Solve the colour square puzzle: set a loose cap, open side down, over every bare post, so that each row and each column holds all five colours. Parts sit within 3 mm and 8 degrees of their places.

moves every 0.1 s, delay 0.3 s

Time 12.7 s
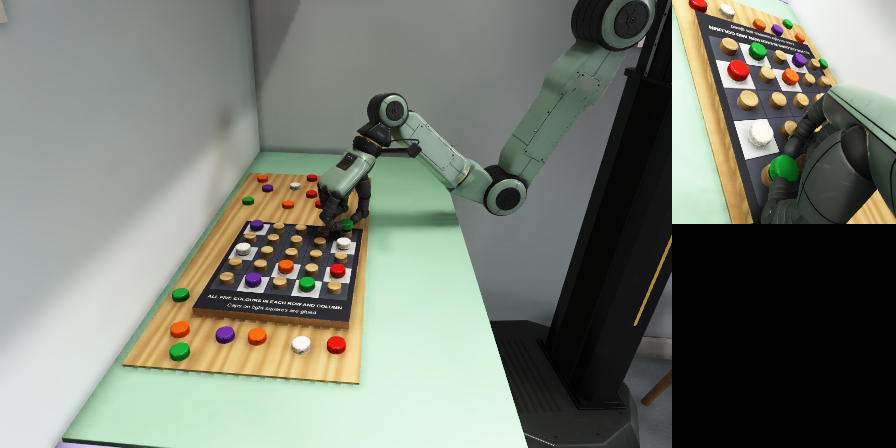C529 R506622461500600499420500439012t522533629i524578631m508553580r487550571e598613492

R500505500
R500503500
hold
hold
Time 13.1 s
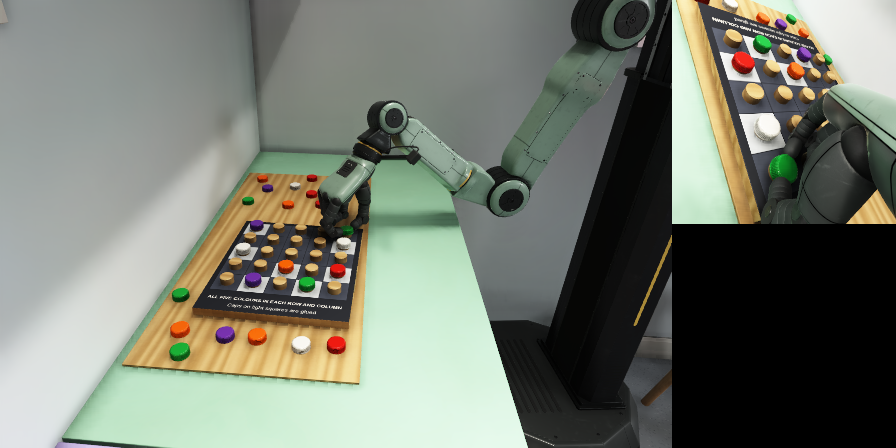C529 R506625462500600499420500439012t522533629i524578631m508553580r487550571e600614492

Rt500501500i500498499
Rt500500501i500499500
Rt500499500i500501500
hold
Rt500499500i500501500
Rt500498500i500501500
Rt500495501i500504500
Rt500496500
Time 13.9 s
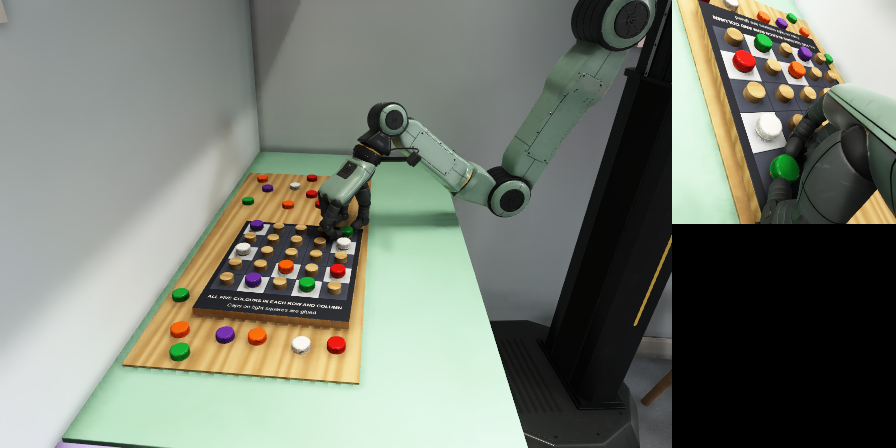C529 R506626461500600499420499439014t522533629i524579631m508553580r487550571e601614492

Rt500499500i499503500m500500503r500499503
Rm500500506r500498505
R500499500t500502499m500500507r500499506
R500496500m500500506r500499505
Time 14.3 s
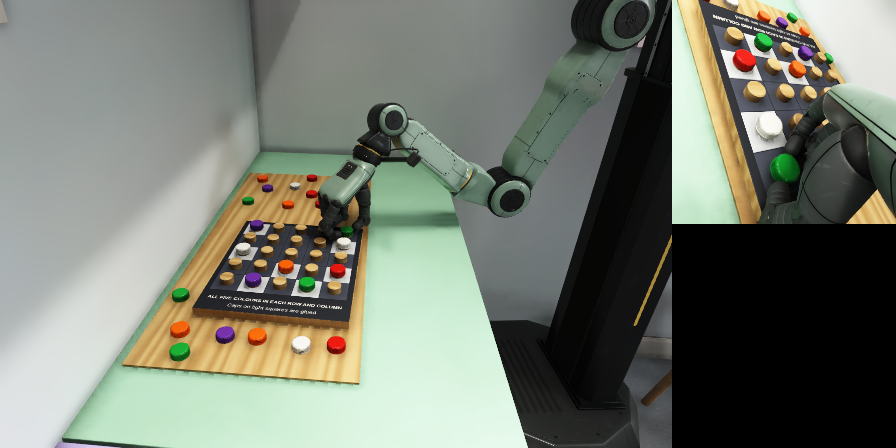C529 R506627461500600499420500439020t522528630i524582631m508553580r487550571e601614492

R500492500
R500488501i500499499m500500502r500500502
R500487507500499500500t500498500i500501499
R500489519r500500501
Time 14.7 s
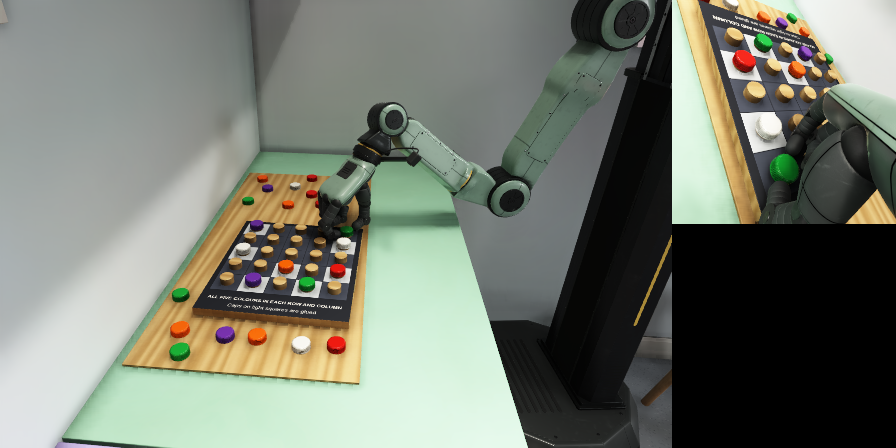C529 R506626461500600499420500439019t522530629i523583631m508552587r487549577e600614492

R500492532
R501493544
R502494551
R503496553
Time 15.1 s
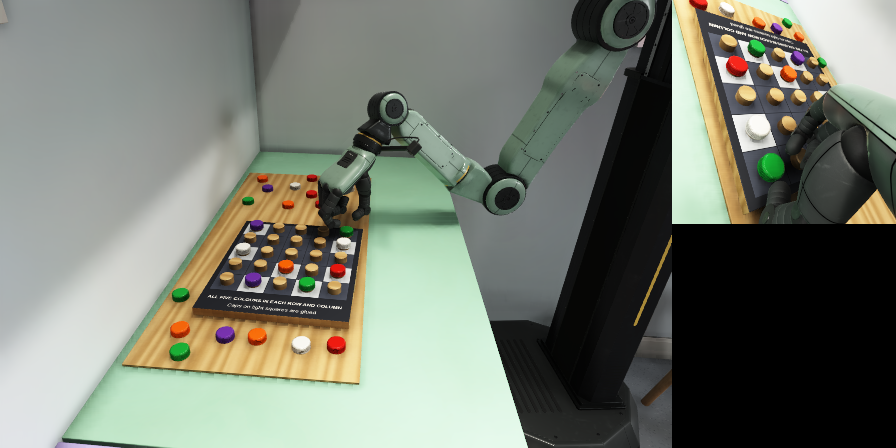C529 R506621464500600499421499439020t522529628i523583630m508552589r487549579e598613494

R502499554
R501502554
R501505553
R501508551
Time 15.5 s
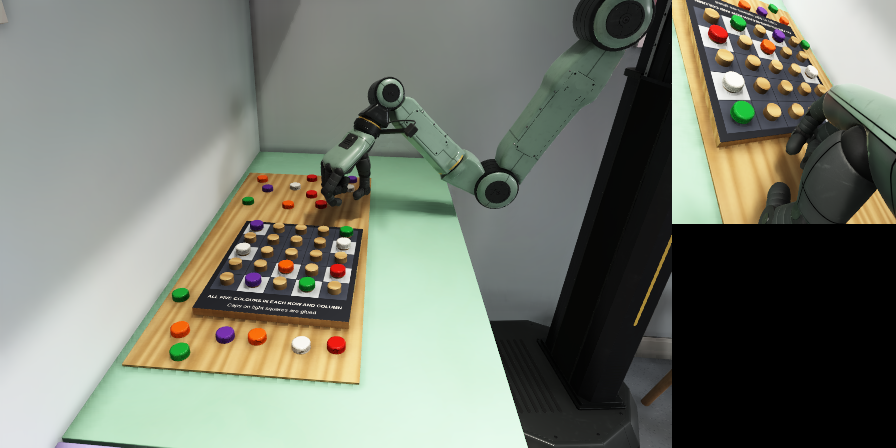C529 R507618484500600499421499439021t522528628i523584630m508552589r487548580e597613502

R502510548501499500500
R502510543
R501510536
R501510528
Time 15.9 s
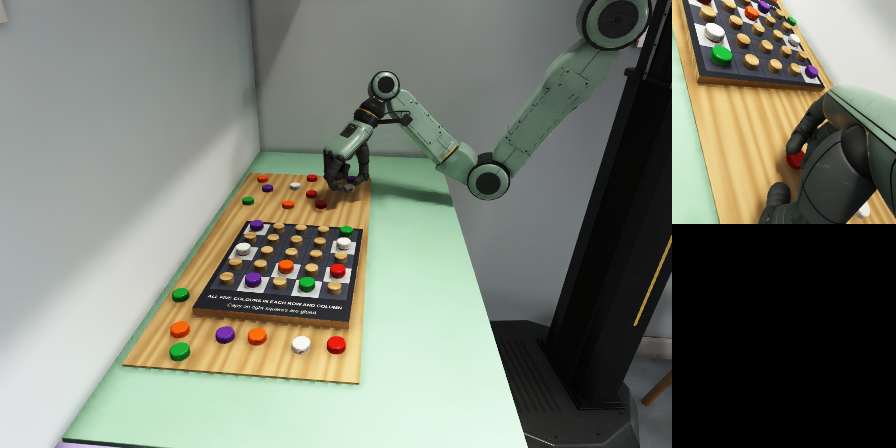C529 R508620511500600499421499439021t522528628i523584630m508552589r487548580e597612511

R501508520
R501505512
R501502506
hold
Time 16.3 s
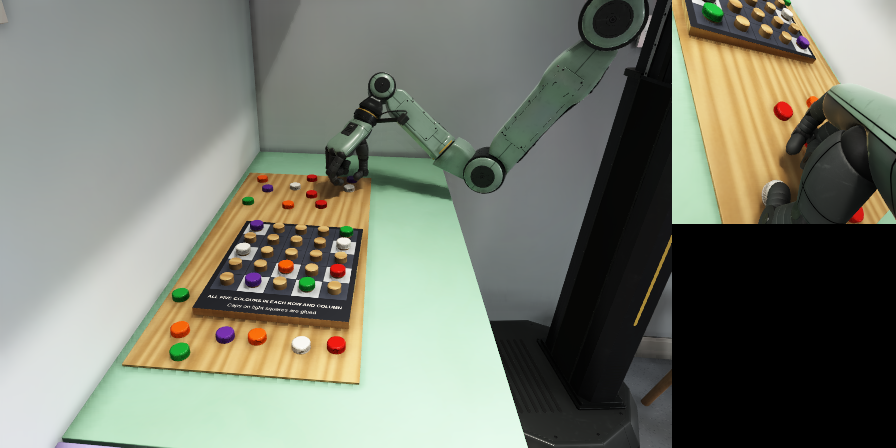C529 R509625527500600499422499438021t522528628i523584630m508552589r487548580e597611517

R500500501
hold
hold
R500504499
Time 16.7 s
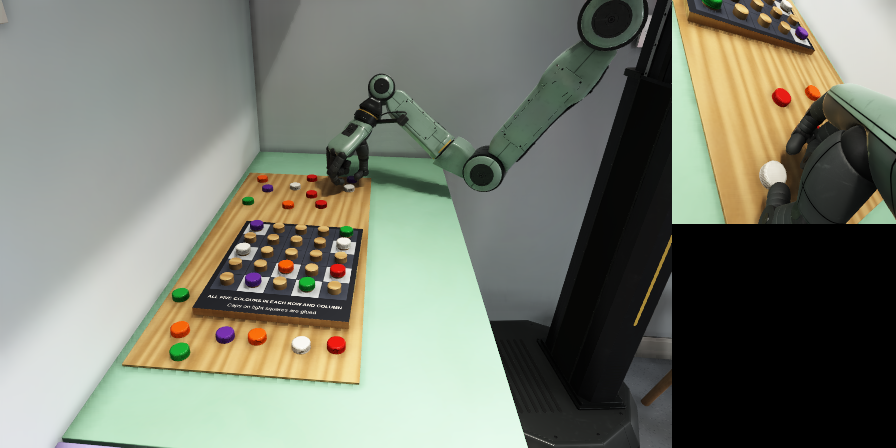C529 R509626531500600499422499438021t522528628i523584630m508552589r487548580e597610519

R500509499
R500512499
R500512499t500501500i500499500
R500510500t500505500i500496500
R500506500
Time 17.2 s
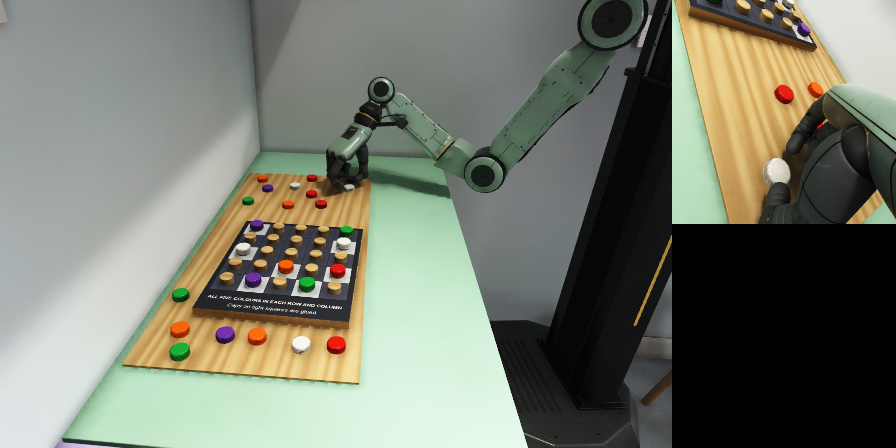C529 R509628531500600500421500438021t522528628i523584630m508552589r487548580e598611518

Ri500496501
Rt500502500i500496501
Ri500496501
R501502501t500502500i500495500
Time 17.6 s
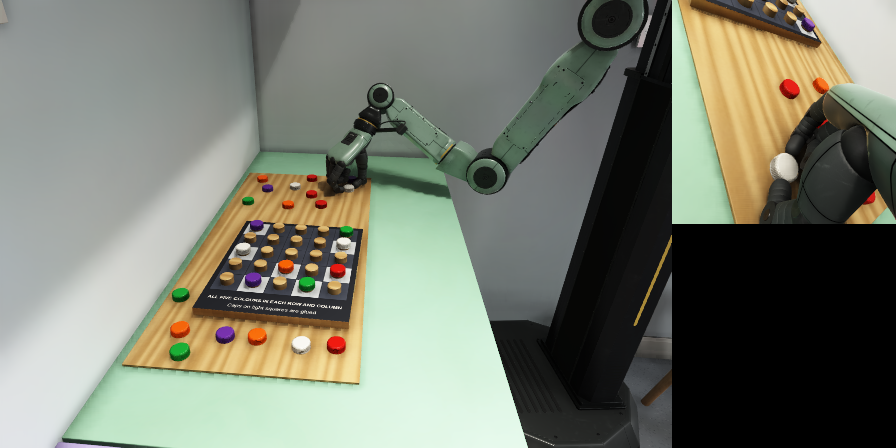C529 R509632530499600499422499438016t522532628i523582630m508552589r487548580e599611518

R501499501t500499500i500499500
R501496501t500501499i500498499m500500497r500500497
R501491500m500500496r500500496
R500487500t501503499i501497499
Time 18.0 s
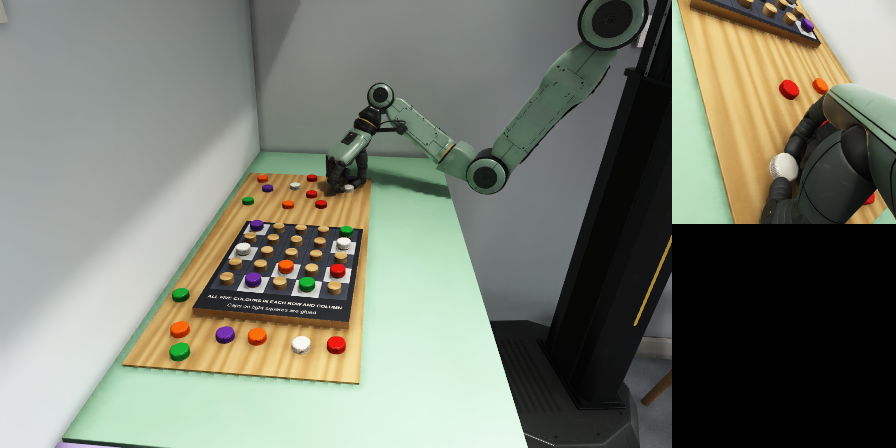C529 R509632530499600499422499438013t522533629i523579630m508552589r487548580e599611518

R500488500m500500496r500500497
R500491500m500500496r500500497
R500495500m500500496r500501497
Rt500503499
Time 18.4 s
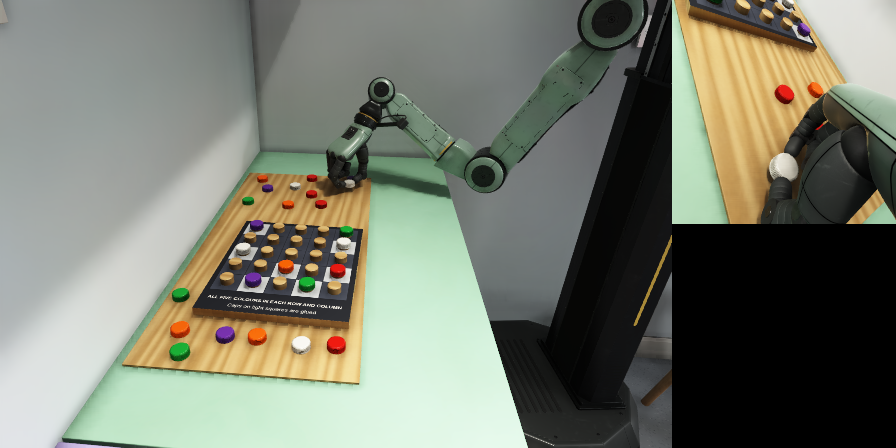C529 R509628531499600500421499438013t522533628i523579630m508553586r487548576e598611518

R500500500
Rm500500499r500501499
R500500499
R499498496
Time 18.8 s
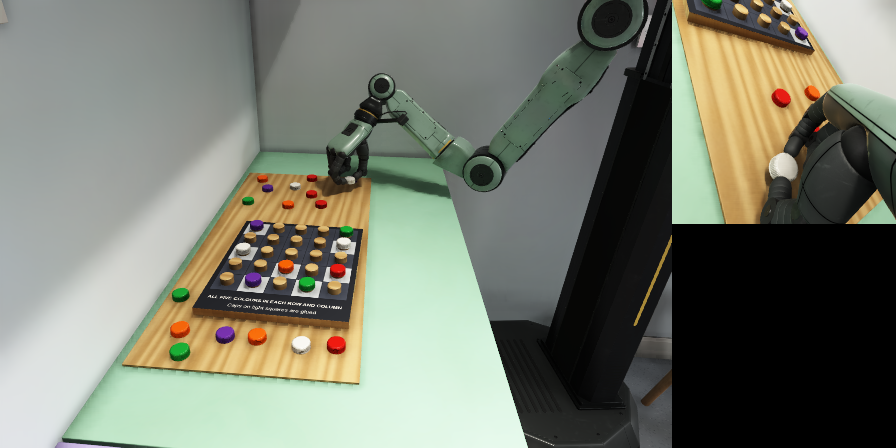C529 R509626531500600500422499438013t523534628i524579630m508553581r487549572e597610519

R497496490
R494492480
R492489470
R491488460
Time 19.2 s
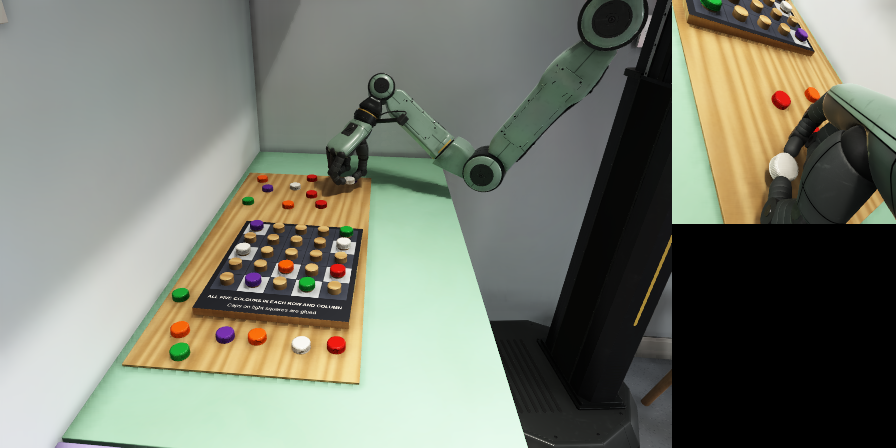C529 R509625529500600500421499438012t523534628i524579630m508553580r487550572e597610518

R490489454
R490491450
R489494449
R489496450
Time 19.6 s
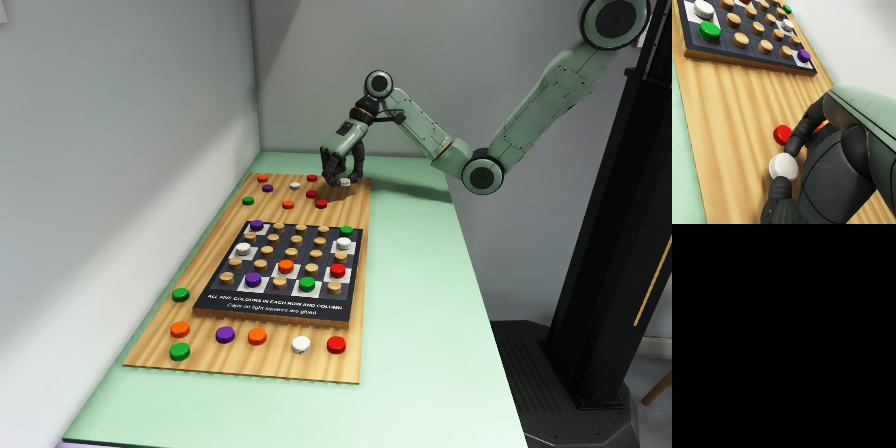C529 R505621515500600500421500438012t523534628i524579630m508553580r487550572e595610514

R489498451
R489500452
R490501453499501500500
R491501457
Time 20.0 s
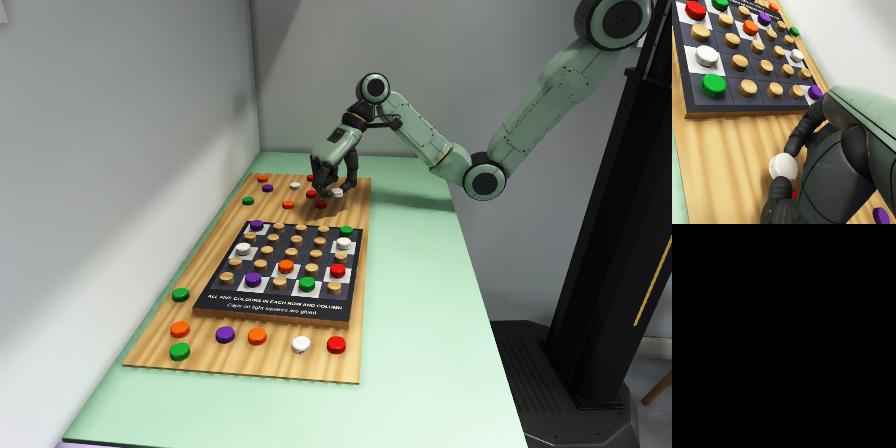C529 R501618495500600500421500438012t523534628i524579630m508553580r487550572e591610505

R492502463
R493504471
R495506478
R497506487
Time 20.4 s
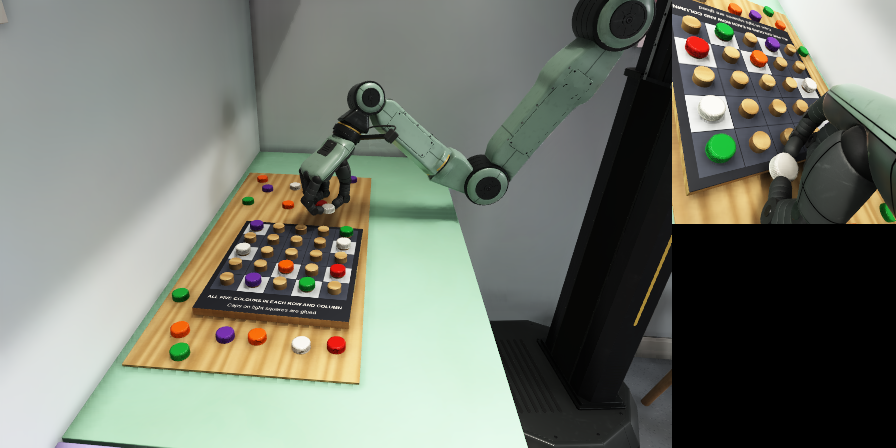C529 R495619472501600500421500439012t523534628i524579630m508553580r487550572e589609497

R499506494
hold
hold
hold
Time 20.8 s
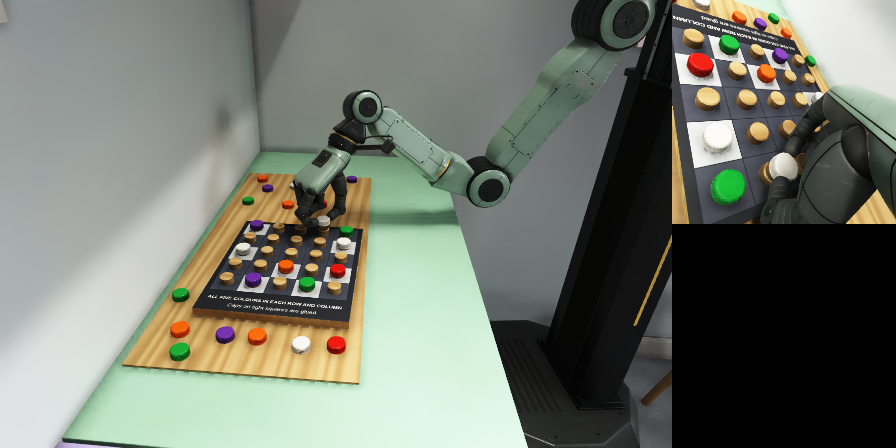C529 R493621463501600500421500439012t523534628i524579630m508553580r487550572e588608493

R500502500
R500503500
R501504500
R500506500
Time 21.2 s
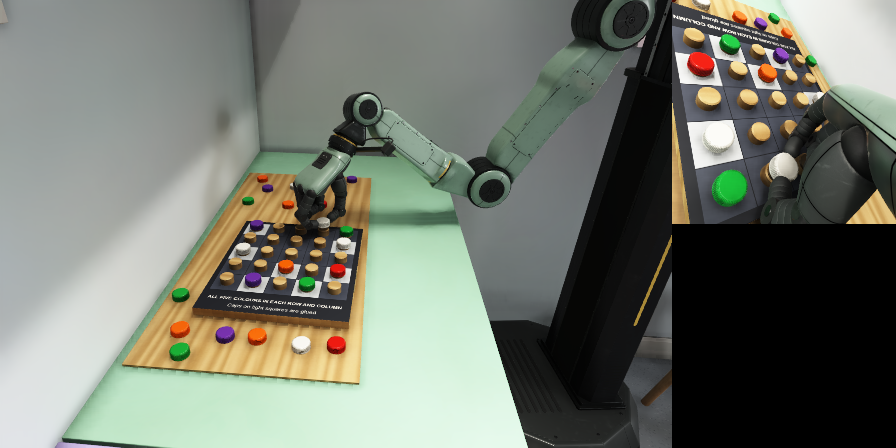C529 R493622463500600499421500439012t523534628i524579630m508553580r487550572e588608492

R500507500
R500506500
R501506500
R501506500
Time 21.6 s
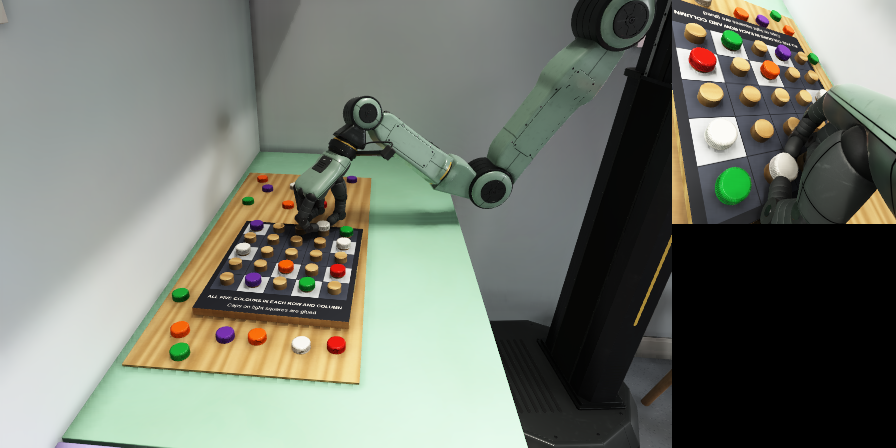C529 R493624463500600499421500439012t523534628i524579630m508553580r487550572e589609493

hold
hold
Rt501501500
Rt500501500i500499500
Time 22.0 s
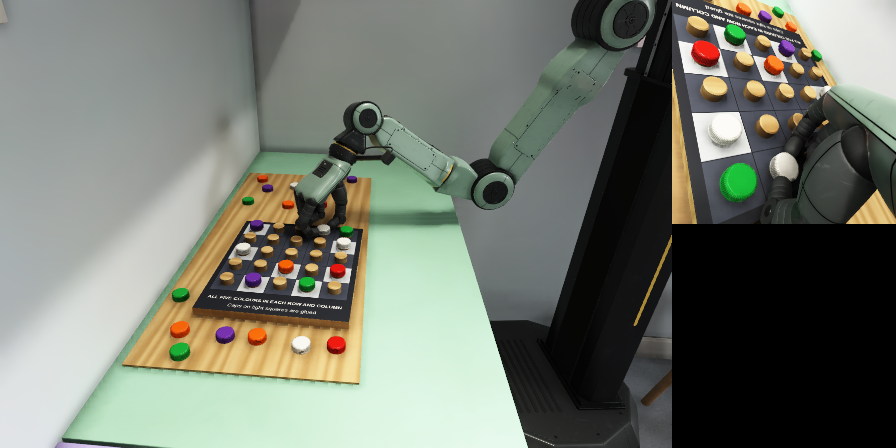C529 R494627463500600499421500439012t523534628i524579630m508553580r487550572e591610493

Rt500499500i500501500
hold
Rt500499500i500501500
Rt500498500i500501500
Rt500497500i500502500
hold
Rm500500503r500499503
R500497500i499501500m500500506r500499505
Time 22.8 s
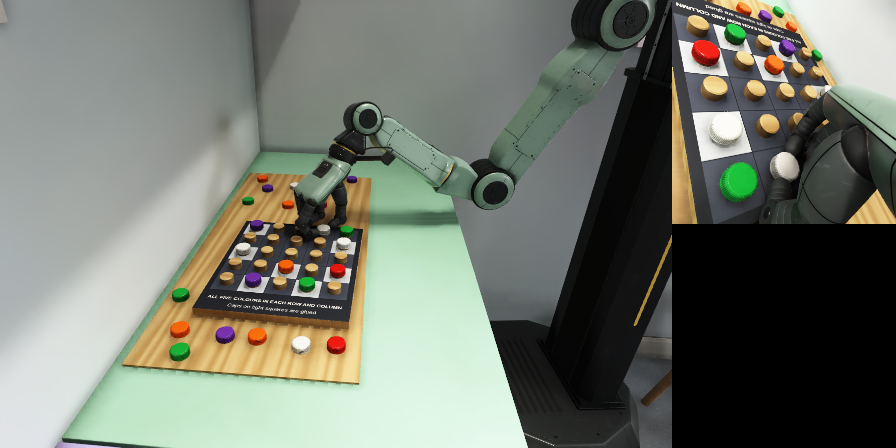C529 R494627463500600499421500439015t523532628i524581630m508553580r487550572e591610493

R499494500m500500507r500499506
R499490500m500500505r500499504
R500488502t500498500i500502500m500500503r500499503
R500488512i500502500m500500502
R498489524r500500501
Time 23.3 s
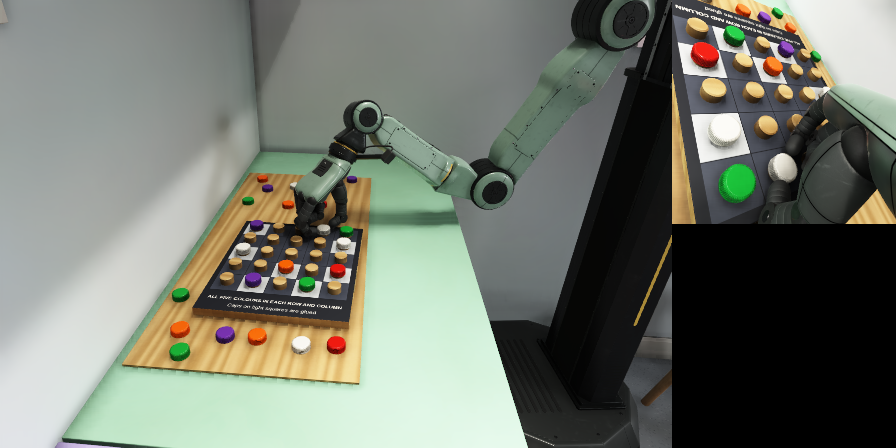C529 R493625463500600499421500439018t523530628i523583630m508552586r487549576e590609493

R497490537
R497493546
R497498549
R497503549500499500500
